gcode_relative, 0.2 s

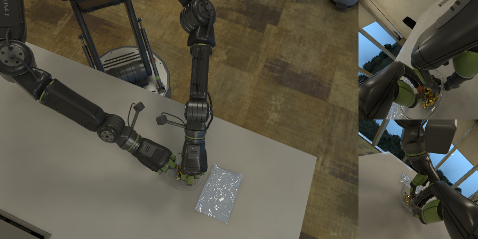R 680 6 799, 33 27 -90, 69 58 43, 1, tips 15 38 124, 24 53 126, 6 54 125, -10 42 58, -22 41 52. L 733 45 791, 25 -11 -96, -87 41 -27, 14, tips 15 -30 124, 23 -58 126, 6 -60 125, -10 -41 60, -21 -40 54. Camera 843 -55 1621, -33 17 -93, 38 93 3

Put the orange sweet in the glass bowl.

T1 G91 G1 X0.0 Y0.0 Z0.0 A0.0 B0.0 C0.0 S0.0
T2 G91 G1 X-0.3 Y-0.3 Z-3.2 A0.0 B0.0 C0.0 S0.1
